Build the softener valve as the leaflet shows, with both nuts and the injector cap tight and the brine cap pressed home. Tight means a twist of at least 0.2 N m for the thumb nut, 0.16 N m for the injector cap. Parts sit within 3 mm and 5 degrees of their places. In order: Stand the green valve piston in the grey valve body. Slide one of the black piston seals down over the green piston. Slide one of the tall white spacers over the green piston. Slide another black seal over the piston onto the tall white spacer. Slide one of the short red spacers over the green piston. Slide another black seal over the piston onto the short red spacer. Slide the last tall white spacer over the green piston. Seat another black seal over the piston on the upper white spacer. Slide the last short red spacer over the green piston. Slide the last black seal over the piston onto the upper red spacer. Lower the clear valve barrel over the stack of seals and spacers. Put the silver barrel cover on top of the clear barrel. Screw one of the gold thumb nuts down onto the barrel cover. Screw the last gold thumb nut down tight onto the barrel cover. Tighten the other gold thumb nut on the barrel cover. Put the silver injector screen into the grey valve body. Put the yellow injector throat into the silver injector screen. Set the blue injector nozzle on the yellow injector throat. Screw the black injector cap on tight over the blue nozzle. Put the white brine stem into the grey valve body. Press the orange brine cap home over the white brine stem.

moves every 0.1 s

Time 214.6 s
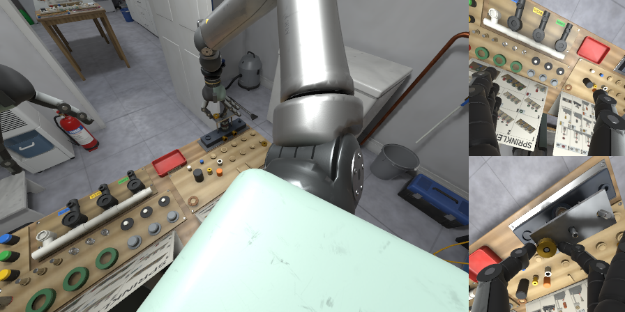C552 R478621405500600500599500516027t500477645i523600631m500522646r477599633e525505359 L401565316500600500554500584126t500576645i523426647m500426647r477426647e424498243

Rt500505500m500495500
Rt500505500m500495500
R501499499500501500500t500503499i500502498m500496499
R501499499500508500500t500506497i500499500m500490496r500501499
R501499498500517500500t500510496i500496503m500485494r500498502
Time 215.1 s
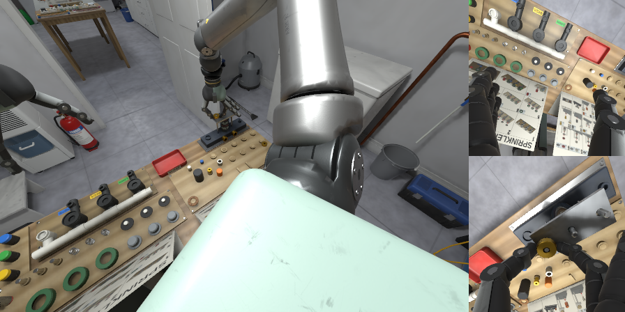C552 R478621405500600500599500511022t500479645i523599632m500519647r477598633e526506360 L401565316500600500554500584126t500576645i523426647m500426647r477426647e424498243

R501499498500527500500i500494505m500485494r500495504
R501499499500535500500t500511496i500495504r500494504
R500499498500538500500i500496503m500485495r500494504
R500498498500539500500r500495503
